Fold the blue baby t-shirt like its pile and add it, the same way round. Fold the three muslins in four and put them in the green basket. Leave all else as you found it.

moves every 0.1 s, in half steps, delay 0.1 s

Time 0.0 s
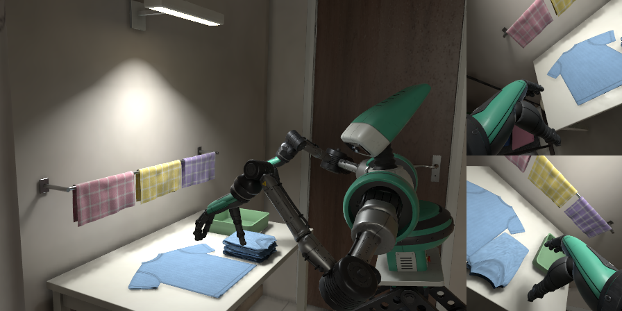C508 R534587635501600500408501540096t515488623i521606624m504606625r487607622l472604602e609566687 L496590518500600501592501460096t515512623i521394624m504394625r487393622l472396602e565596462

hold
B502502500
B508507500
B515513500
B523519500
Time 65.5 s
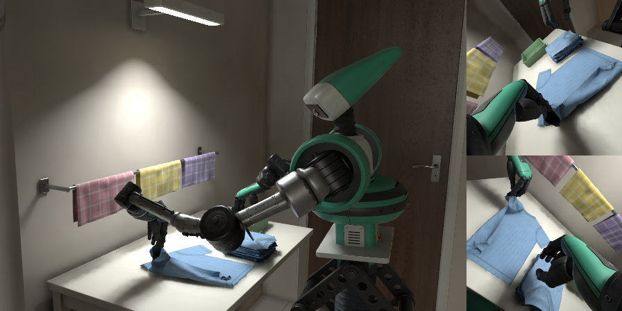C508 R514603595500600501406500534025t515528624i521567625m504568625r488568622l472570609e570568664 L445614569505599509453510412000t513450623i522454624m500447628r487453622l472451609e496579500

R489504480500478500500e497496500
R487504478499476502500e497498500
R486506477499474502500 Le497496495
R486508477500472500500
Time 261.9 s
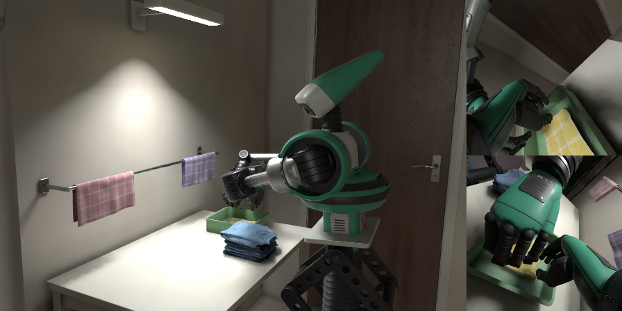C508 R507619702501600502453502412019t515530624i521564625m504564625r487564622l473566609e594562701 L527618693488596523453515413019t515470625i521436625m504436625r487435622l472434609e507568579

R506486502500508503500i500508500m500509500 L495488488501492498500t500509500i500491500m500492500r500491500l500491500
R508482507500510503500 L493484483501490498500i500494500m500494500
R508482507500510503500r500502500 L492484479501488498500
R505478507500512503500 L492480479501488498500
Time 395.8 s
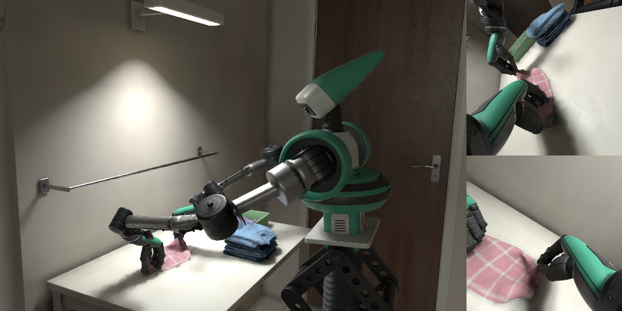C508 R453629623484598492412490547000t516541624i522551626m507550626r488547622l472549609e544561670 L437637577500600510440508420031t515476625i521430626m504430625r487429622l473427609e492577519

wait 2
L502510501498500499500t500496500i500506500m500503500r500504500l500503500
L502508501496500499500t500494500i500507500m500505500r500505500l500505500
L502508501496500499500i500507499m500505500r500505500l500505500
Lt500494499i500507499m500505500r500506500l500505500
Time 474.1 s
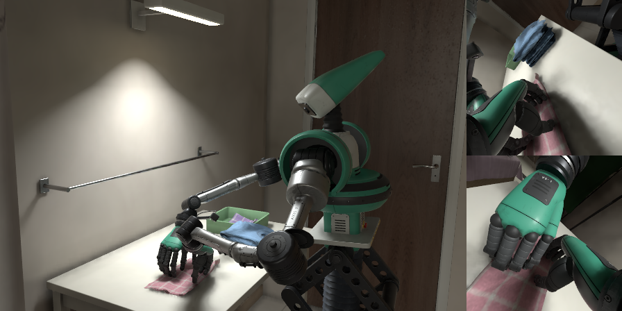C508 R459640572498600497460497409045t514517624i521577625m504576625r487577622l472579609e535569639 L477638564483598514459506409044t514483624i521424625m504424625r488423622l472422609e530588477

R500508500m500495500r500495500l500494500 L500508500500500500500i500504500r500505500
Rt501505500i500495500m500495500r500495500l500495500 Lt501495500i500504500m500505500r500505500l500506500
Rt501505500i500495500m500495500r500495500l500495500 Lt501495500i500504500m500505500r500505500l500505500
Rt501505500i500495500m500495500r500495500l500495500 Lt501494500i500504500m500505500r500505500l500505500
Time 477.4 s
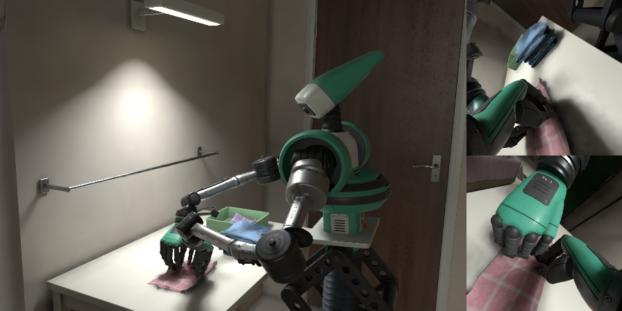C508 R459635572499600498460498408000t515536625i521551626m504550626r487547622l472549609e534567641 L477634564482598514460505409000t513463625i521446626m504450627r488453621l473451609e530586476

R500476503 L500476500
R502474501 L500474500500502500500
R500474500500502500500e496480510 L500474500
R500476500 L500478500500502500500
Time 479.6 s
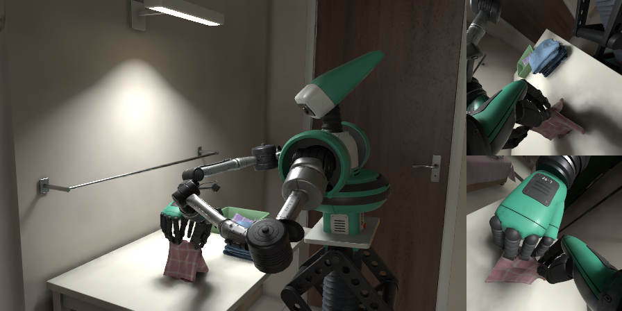C508 R459613574499600498453497412000t515536625i521551626m504550626r487547622l472549609e533557649 L477612565483597515453505412000t513463625i521446626m504450627r488453621l473451609e523580475

R498462511 L496460510
R496460517 L493458518
R489456525 L488458526
R485458532 L485458532
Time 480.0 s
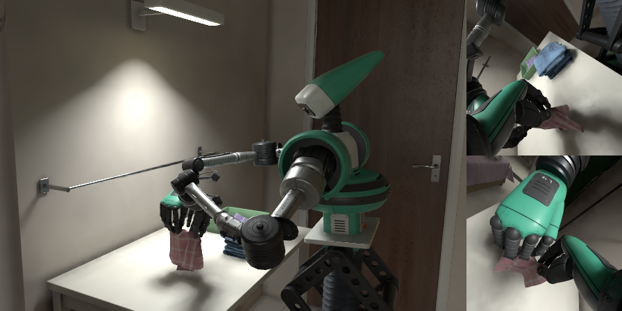C508 R457604577499600498453497412000t515536625i521551626m504550626r487547622l472549609e533553652 L475602568483597515453505412000t513463625i521446626m504450627r488453621l473451609e518578478

R484462537 L486462538
R486468541 L486468541
R490478542 L487478542
R492488543e505492518 L492486543
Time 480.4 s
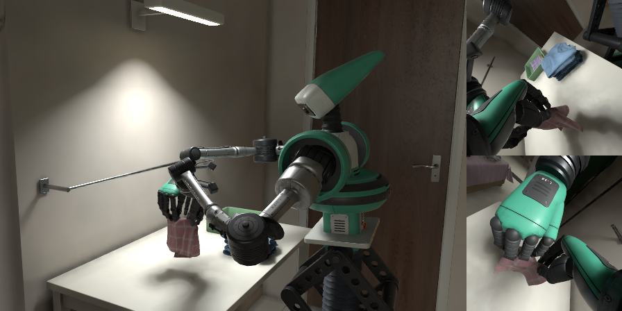C508 R455598585499600498453497412000t515536625i521551626m504550626r487547622l472549609e534551654 L473596575483598515453505412000t513463625i521446626m504450627r488453621l473451609e512579483

R492494546e507494519 L493492547
R493494550e509496524 L495494551
R497494556 L497496556
R497494558 L498496560
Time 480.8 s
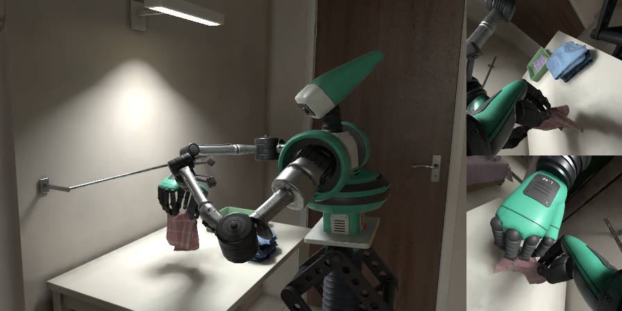C508 R453596594499600498453497412000t515536625i521551626m504550626r487547622l472549609e535550658 L471595585483598514453505412000t513463625i521446626m504450627r488453621l473451609e506582493

R500496561 L500496561
R503498561 L503496561
R506498561 L507496559
R508498558 L510498559
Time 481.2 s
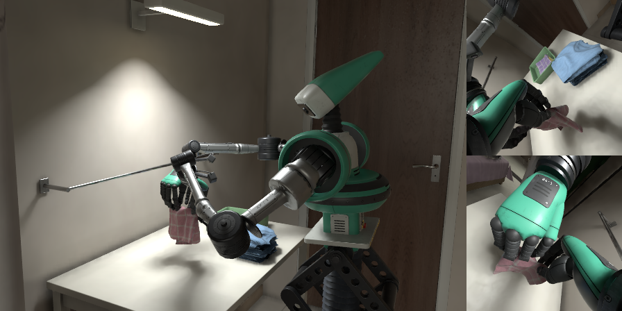C508 R454596609499600498453497412000t515536625i521551626m504550626r487547622l472549609e539551666 L472594599483598514453505412000t513463625i521446626m504450627r488453621l473451609e499584506

R512498556 L512498556
R516500551e521496534 L516498551
R519500548 L519500548
R517500547 L519500546
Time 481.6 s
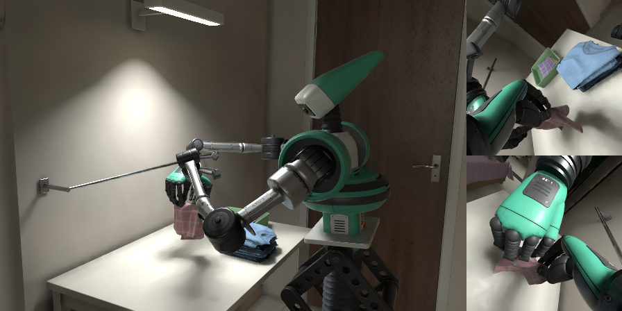C508 R456596618498600498453497412000t515536625i521551626m504550626r487547622l472549609e543551672 L474594609483598514453505412000t513463625i521446626m504450627r488453621l473451609e497585513

R519502546 L520502544
R518502543 L520504544
R518504543 L518506543e501508538
R520506541 L520504541
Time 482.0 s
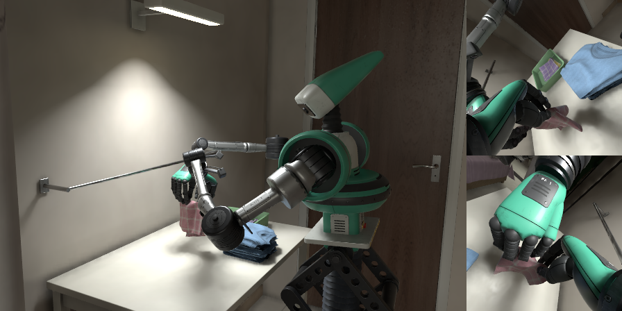C508 R460596628498600498453497412000t515536625i521551626m504550626r487547622l472549609e548552678 L478595618483598514453505412000t513463625i521446626m504450627r488453621l473451609e496585520

R518506540 L518504540
R518508537 L518506537
R515506534 L517508536
R515508534 L516508533
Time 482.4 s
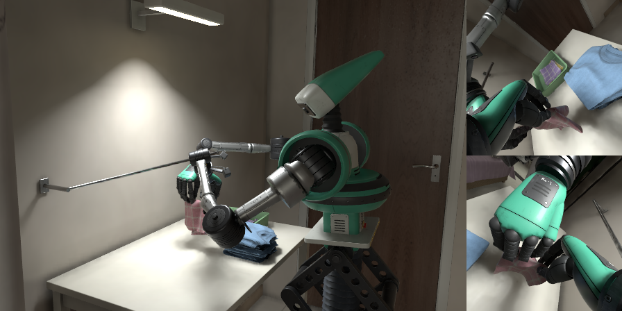C508 R465598637499600498453497412000t515536625i521551626m504550626r487547622l472549609e554553684 L483596627483598514453505412000t513463625i521446626m504450627r488453621l473451609e496587529

R515508532 L518506531500502500500
R516506530e518498516 L515506529
R513504527e517496514 L515506526
R513504525 L513504525
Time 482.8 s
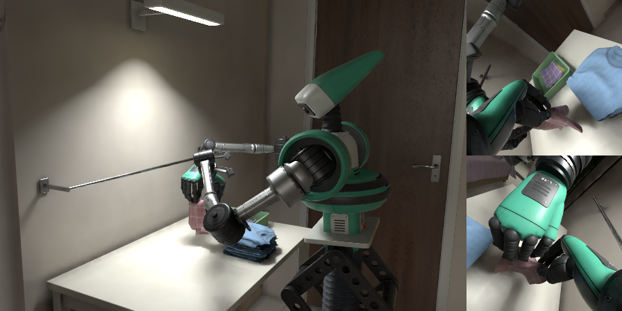C508 R467599643499600498453497412000t515536625i521551626m504550626r487547622l472549609e557554686 L485598633483598514452505412000t513463625i521446626m504450627r488453621l473451609e497587533

R513508522 L513506522
R511506518 L510504519
R506502511 L506502511
R502500504
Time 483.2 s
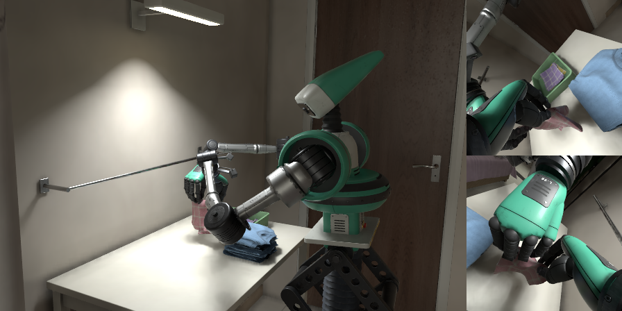C508 R470601647499600498453497412000t515536625i521551626m504550626r487547622l472549609e560554689 L488599637484598514452505412000t513463625i521446626m504450627r488453621l473451609e497587536

L501500498
hold
hold
hold
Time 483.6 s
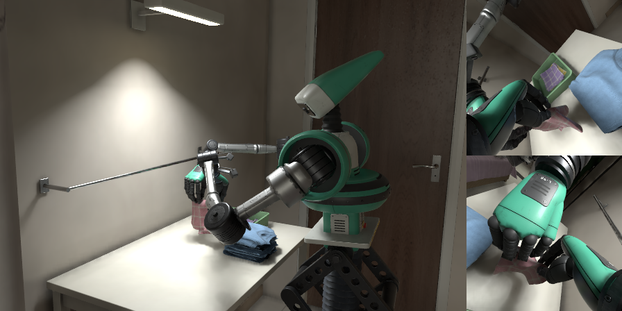C508 R470601647499600498453497412000t515536625i521551626m504550626r487547622l472549609e560554689 L488599637483598515452505412000t513463625i521446626m504450627r488453621l473451609e497587537

hold
hold
hold
hold
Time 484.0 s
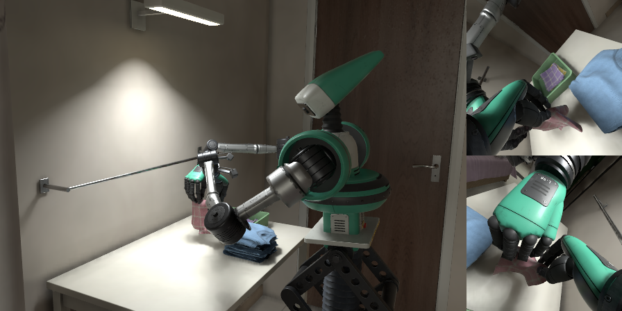C508 R470601647499600498453497412000t515536625i521551626m504550626r487547622l472549609e560554689 L488599638483598515452505412000t513463625i521446626m504450627r488453621l473451609e497587537

hold
hold
hold
hold
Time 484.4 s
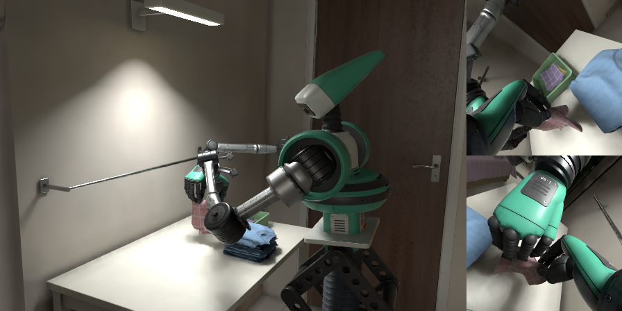C508 R470601647499600498453497412000t515536625i521551626m504550626r487547622l472549609e560554689 L488599637483598515452505412000t513463625i521446626m504450627r488453621l473451609e497587537

hold
R502506504 L502508504
R505516510 L503516508
R507522514 L508520512
R508522515 L508520515
